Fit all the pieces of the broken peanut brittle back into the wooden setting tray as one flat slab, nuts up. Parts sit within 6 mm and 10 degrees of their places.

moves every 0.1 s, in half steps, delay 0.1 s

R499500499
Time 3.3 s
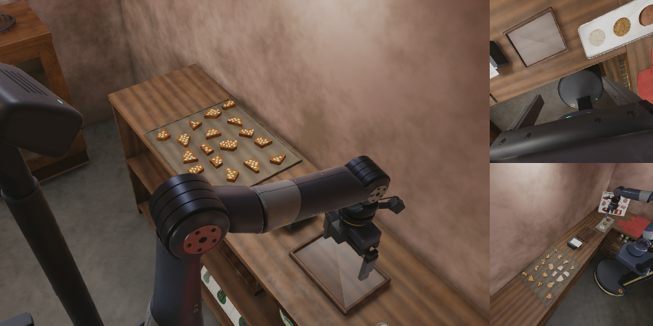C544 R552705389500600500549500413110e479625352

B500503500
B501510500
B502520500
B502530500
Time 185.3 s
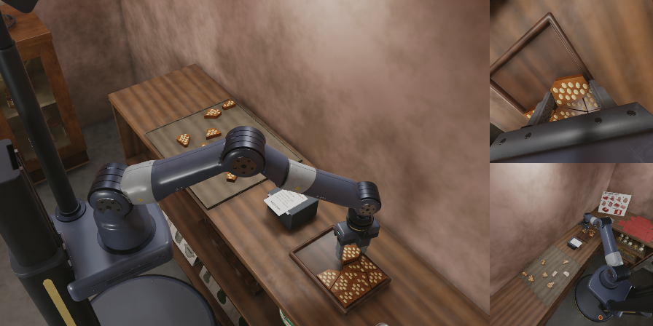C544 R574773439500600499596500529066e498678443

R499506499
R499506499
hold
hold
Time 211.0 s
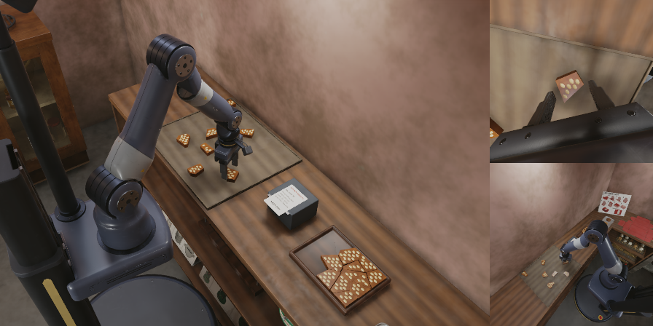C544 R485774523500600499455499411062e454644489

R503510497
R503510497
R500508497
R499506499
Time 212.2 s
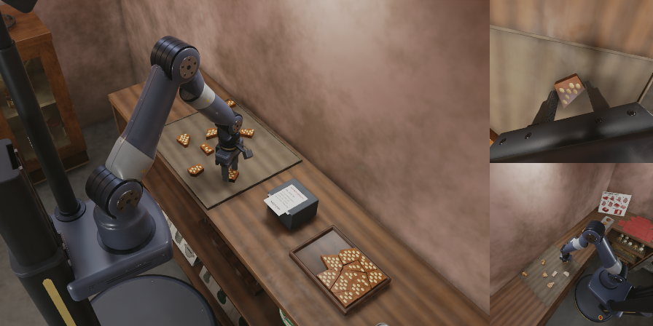C544 R485778522500600499455499411052e456646491

R500498497501500499495
hold
R499500499500500500495
hold
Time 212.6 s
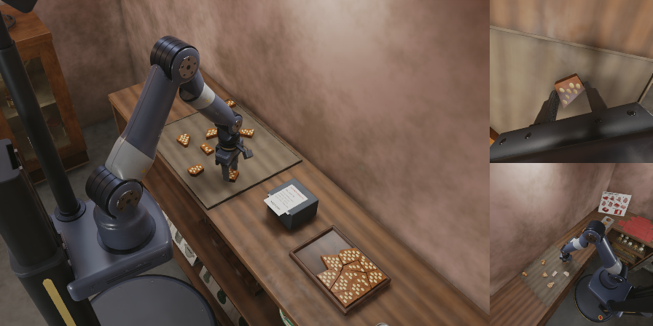C544 R485777522500600500454500411047e456646491

hold
R500496497
R500490497
R499480496
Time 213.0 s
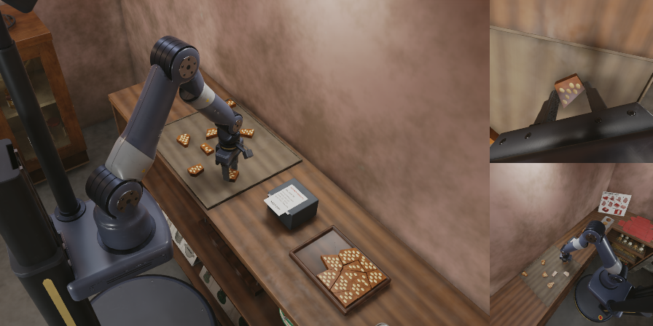C544 R485777522500600499455499411047e456646491

R499470496
R502460496
R505454493500502500500
R512448484500506500500
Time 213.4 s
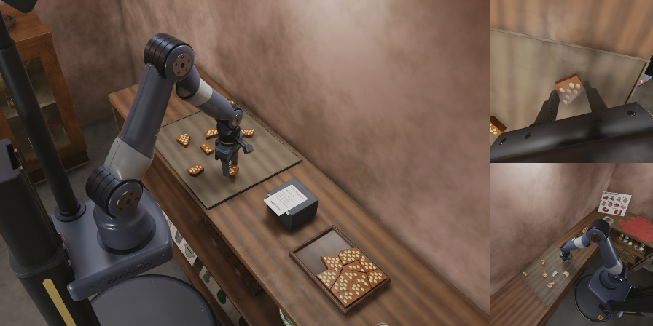C544 R486770522500600500454500411047e453642487

R520444474500510500500
R529446458500512500500
R538454444500512500500
R548464430500514500500
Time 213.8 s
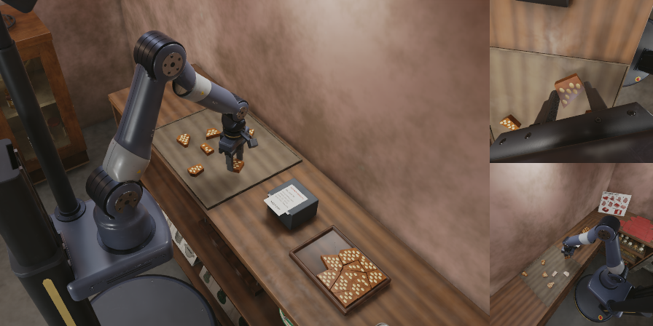C544 R491758514500600500448500415047e449637479

R552474424500516500500
R555482421500516500500
R557488420497518500500
R557496420499518499500
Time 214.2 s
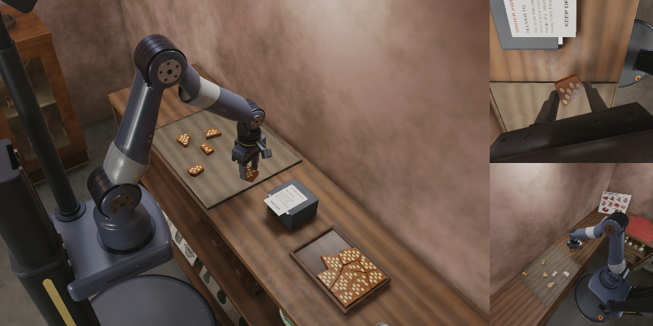C544 R503753498500600500438500422047e451634469

R555502418499518499500
R557500417499518499500
R557498420500518500500
R555498418500520500500
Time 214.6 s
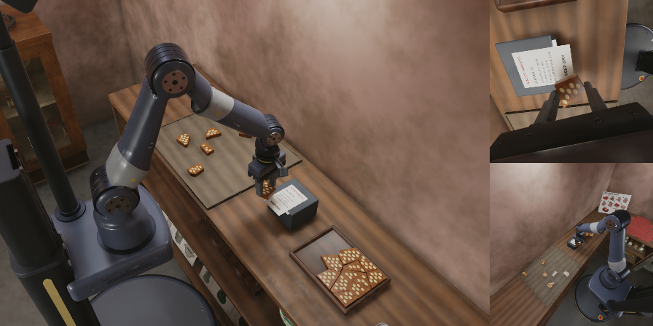C544 R515753480500600500427500431047e457635462

R553500415499520499500
R553498415499518499500
R554498419499518499500
R557500420500518500500
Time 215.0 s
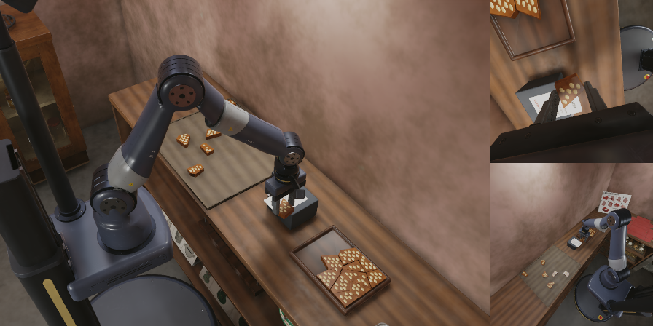C544 R528753462500600500418500443047e464638454

R555502421500518500500
R554504425499516499500
R553508431499516499500
R549518435500514500500
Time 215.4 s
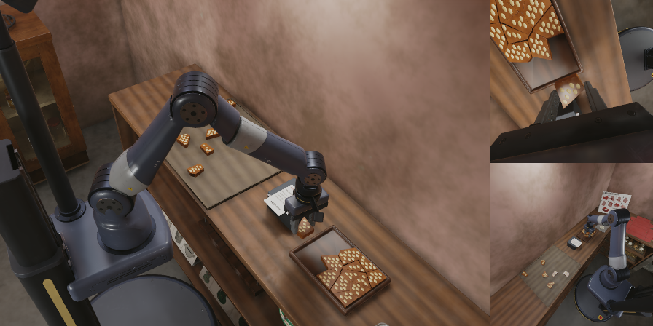C544 R540754445500600500411500454047e472643446

R543524440499512499500
R531530451499510499500
R520534463499508499500
R511536477500506500500
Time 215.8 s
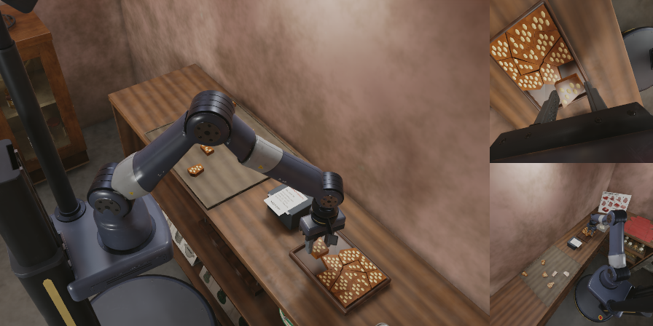C544 R549760432500600500407500462047e480651440

R503534489500504500500
R499530499
R497522500
R497518500
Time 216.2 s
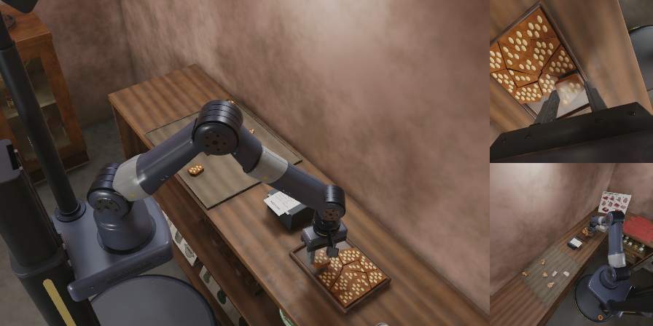C544 R550768430500600500407500464047e484656438

R499514501
R499510501
R499508501
hold
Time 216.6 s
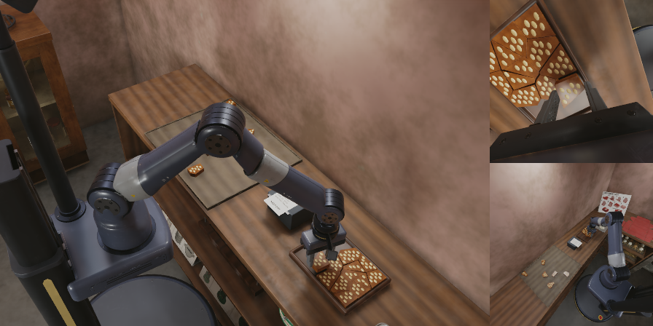C544 R550771430500600500407500464047e485658438

R499502501
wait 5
R499498501
hold
hold
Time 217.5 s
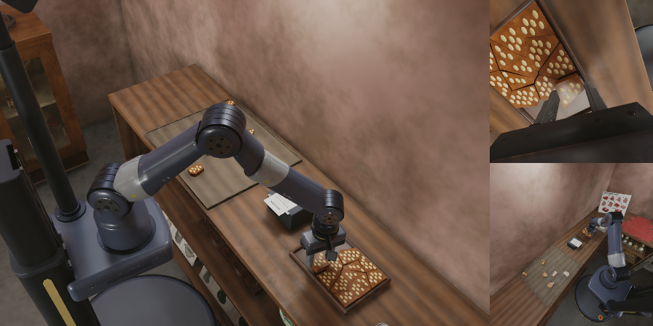C544 R550771431500600500407500464047e486658438

R497500500
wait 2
R496498501
R493500504
R493502504
R494502503
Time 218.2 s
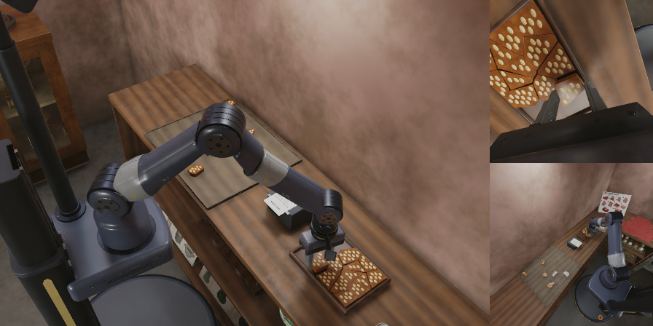C544 R549772431500600500407500464047e485658438

R496502504
R497504503
R497504500
R499504499
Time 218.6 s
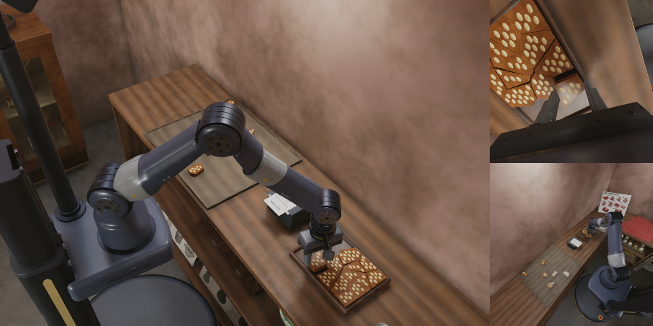C544 R548773432500600500407500464047e485658439

R500502500
R500502500
R500502500
R501504499
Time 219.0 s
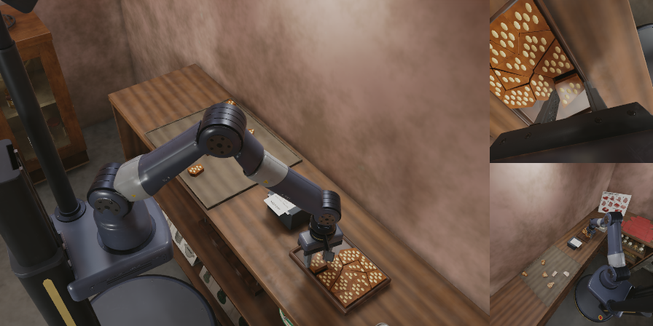C544 R548774432500600500407500464047e486658439

R500504497
R500502494
R500500494
R500500494
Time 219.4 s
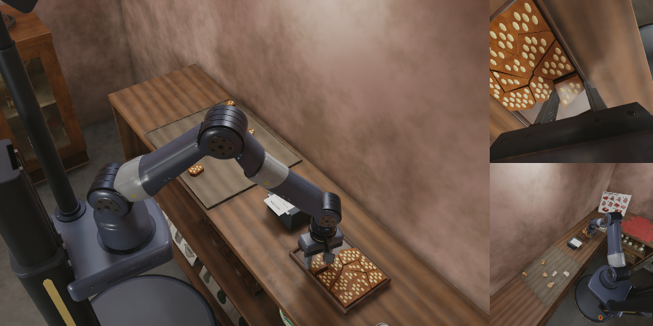C544 R549775431500600500407500464047e487659438

R500498494
R500498494
hold
hold
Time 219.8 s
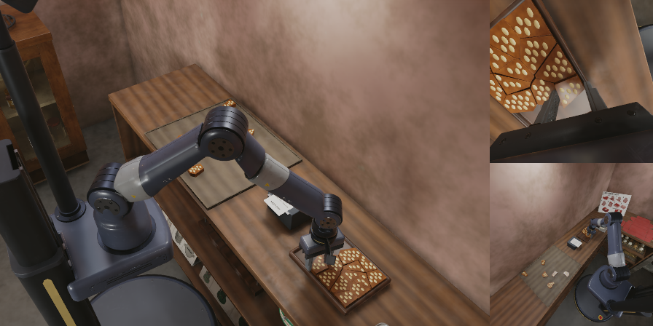C544 R549775430500600500407500464047e487660438

hold
R497500500500502500500
hold
R499502501
hold
